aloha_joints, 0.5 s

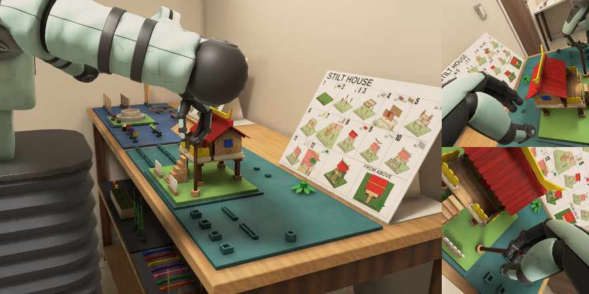R joints 66 41 -63 124 108 -137 136, 367 -98 159, -32 -18 -93, 95 -3 -32, 7, tips 13 30 105, 20 49 104, 6 49 105. L joints 41 48 -14 103 117 -97 23, 468 177 241, -18 -26 -95, -61 78 -10, 30, tips 12 -18 105, 18 -61 105, 4 -60 106. Torso joints 304. Base. Camera 77 -902 388, 40 87 -28, 91 -41 0
[0.709, 0.844, -0.253, 1.806, 2.040, -1.687, 0.406, 0.37, 0.012, -0.018, 0.105, 0.018, -0.061, 0.105, 0.004, -0.060, 0.106, 1.155, 0.720, -1.108, 2.163, 1.890, -2.393, 2.380, 0.09, 0.013, 0.030, 0.105, 0.020, 0.049, 0.104, 0.006, 0.049, 0.105, 0.304, 0.000, 0.000, 0.000]

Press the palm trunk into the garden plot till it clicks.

[0.712, 0.841, -0.255, 1.800, 2.040, -1.688, 0.404, 0.37, 0.013, -0.019, 0.105, 0.018, -0.060, 0.105, 0.004, -0.060, 0.106, 1.148, 0.716, -1.107, 2.157, 1.880, -2.391, 2.373, 0.28, 0.013, 0.023, 0.105, 0.019, 0.060, 0.105, 0.005, 0.057, 0.105, 0.304, 0.000, 0.000, 0.000]
